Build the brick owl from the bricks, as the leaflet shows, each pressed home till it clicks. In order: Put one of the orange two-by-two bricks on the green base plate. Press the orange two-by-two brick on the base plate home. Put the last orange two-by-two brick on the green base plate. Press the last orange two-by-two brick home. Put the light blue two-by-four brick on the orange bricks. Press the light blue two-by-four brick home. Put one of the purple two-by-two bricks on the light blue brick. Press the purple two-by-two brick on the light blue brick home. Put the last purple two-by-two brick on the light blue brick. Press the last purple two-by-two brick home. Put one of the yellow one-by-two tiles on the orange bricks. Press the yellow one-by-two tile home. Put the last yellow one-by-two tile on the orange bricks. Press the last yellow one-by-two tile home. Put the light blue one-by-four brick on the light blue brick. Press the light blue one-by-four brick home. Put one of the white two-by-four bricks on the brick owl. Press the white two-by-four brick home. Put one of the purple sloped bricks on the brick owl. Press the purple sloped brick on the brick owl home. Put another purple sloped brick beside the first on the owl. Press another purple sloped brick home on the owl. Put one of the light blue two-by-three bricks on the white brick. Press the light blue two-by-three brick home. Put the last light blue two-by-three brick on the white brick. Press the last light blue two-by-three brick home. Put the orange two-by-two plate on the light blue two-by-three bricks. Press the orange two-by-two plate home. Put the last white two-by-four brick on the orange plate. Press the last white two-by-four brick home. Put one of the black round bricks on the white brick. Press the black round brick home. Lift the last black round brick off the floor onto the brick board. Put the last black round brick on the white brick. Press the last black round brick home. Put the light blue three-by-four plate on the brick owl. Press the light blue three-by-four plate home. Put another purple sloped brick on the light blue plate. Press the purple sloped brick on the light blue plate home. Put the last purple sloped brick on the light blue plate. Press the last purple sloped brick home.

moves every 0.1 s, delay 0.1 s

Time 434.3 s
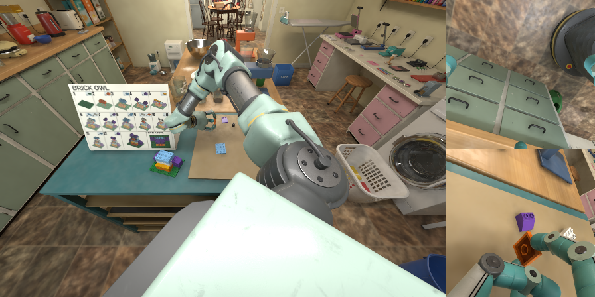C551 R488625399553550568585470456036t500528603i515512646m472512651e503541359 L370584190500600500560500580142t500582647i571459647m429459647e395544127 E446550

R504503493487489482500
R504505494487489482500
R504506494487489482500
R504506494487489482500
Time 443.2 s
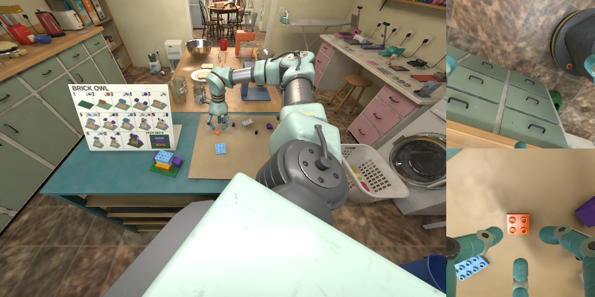C550 R493628396500600501587500550040t500470646i527516646m481511646e554548366 L371585192500600500558500582142t500582647i571459647m429459647e398546130 E446550

Rm511494496
Rm510494496
Rm510494496
Rm510494496
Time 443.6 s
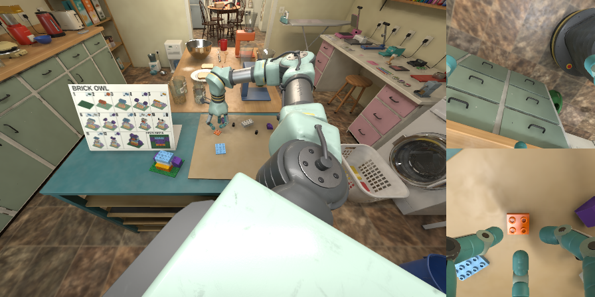C550 R493628396500600501587500550030t500470647i527516646m494503641e554548366 L371585192500600500558500582142t500582647i571459647m429459647e398546130 E446550

Rm509495496
hold
hold
R501505499m502499499
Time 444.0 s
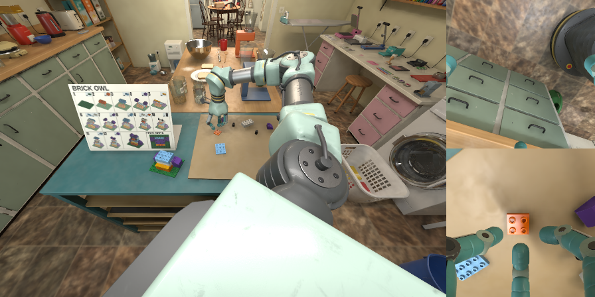C550 R493628396500600501587500550027t500470647i527516646m502499637e554548366 L371585192500600500558500582142t500582647i571459647m429459647e398546130 E446550

R500511498
R500516498
R500517497
R500518497500500501500
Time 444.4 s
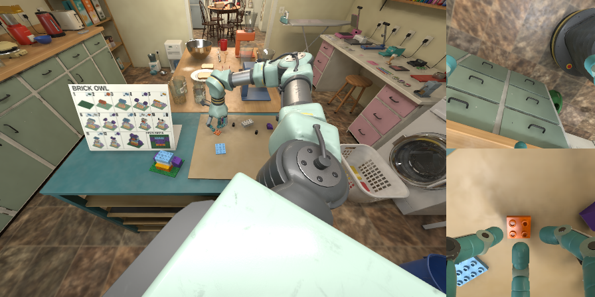C550 R493632396500600500587499550028t500470647i527516646m503498637e553550367 L371585192500600500558500582142t500582647i571459647m429459647e398546130 E446550

R499517497
R500512498
hold
R500502499
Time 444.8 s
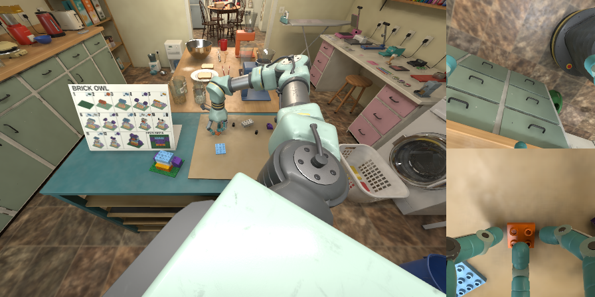C550 R493637395500600500587500550028t500470647i527516646m503498637e552551367 L371585192500600500558500582142t500582647i571459647m429459647e398546130 E446550

R500500499500500500500
hold
hold
R501500499
hold
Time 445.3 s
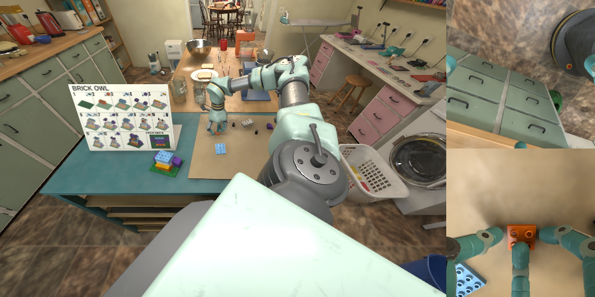C550 R493637395500600500587500550028t500470647i527516646m503498637e552551367 L371585192500600500558500582142t500582647i571459647m429459647e398546130 E446550

R502501499
R502501499
hold
R501500499
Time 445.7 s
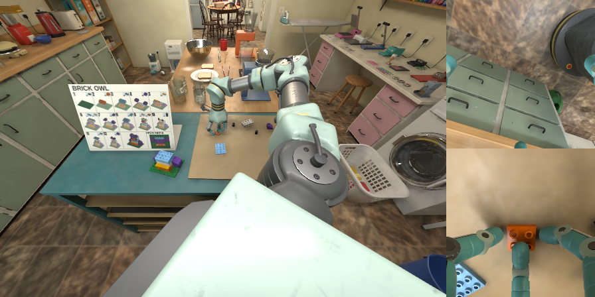C550 R493638395500600500587500550028t500470647i527516646m503498637e552552367 L371585192500600500558500582142t500582647i571459647m429459647e398546130 E446550

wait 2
Rt500507500i492495501
Rt500512500
Rt500513500i494496502
Rt500503500i493495501
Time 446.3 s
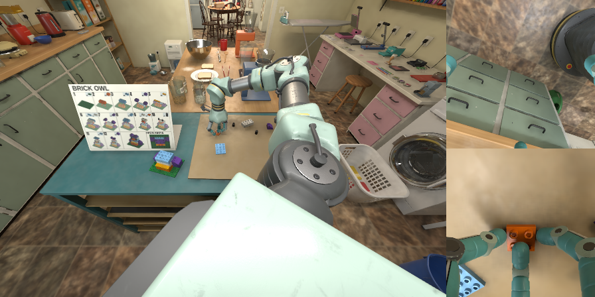C550 R493638395500600501587500550019t500478647i523514648m503498637e552552367 L371585192500600500558500582142t500582647i571459647m429459647e398546130 E446550

Rt500499499i492494499
Rt500495498
Rt500494497i493494498
Rt500495497
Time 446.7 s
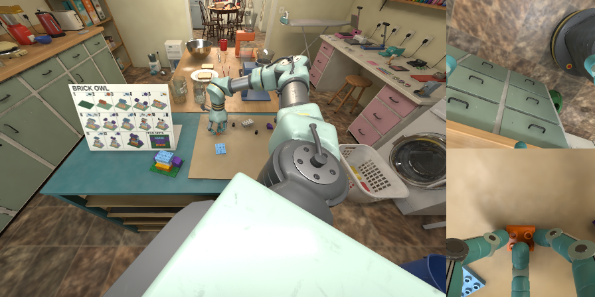C550 R493638396499600501587500550018t500474646i519512648m503498637e552552367 L371585192500600500558500582142t500582647i571459647m429459647e398546130 E446550

Rt500499498
Rt500504500i496497499
Rt500509502i496497499
Rt500507504
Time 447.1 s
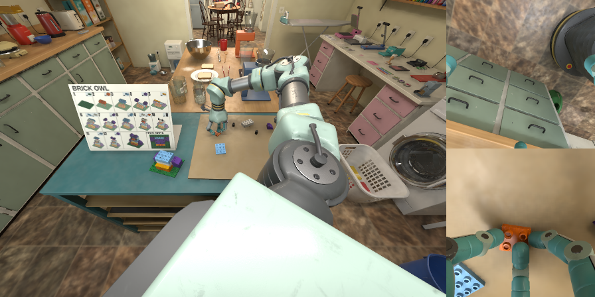C550 R493638395500600501587500550017t500473645i515509648m503498637e552552367 L371585192500600500558500582142t500582647i571459647m429459647e398546130 E446550

Rt500507503
Rt500508502
Rt500507500
R504502500t500504497
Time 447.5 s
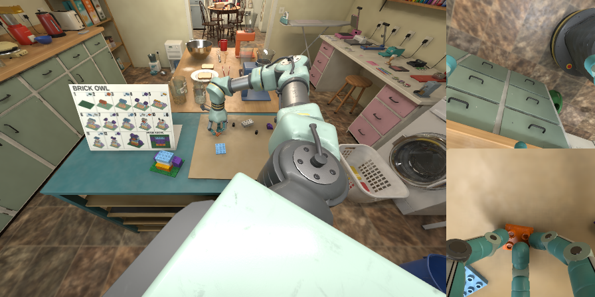C550 R492637395499600500587501550014t500477650i515511648m503498637e552552367 L371585192500600500558500582142t500582647i571459647m429459647e398546130 E446550

R504500501t500497497i496494499
Rt500492497i495494499
R503499500
Rt500503499
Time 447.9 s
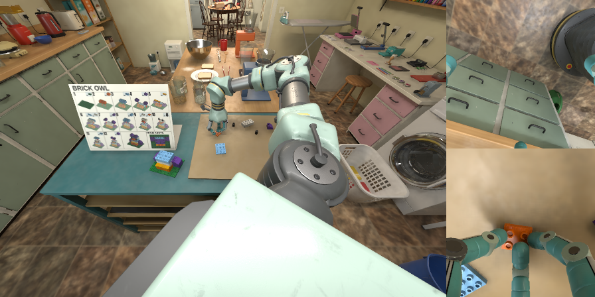C550 R493637396499600500587500550015t500472647i513508648m503498637e553551367 L371585193500600500558500582142t500582647i571459647m429459647e398546130 E446550

Rt500510499
Rt500515498
Rt500515497
Rt500513497
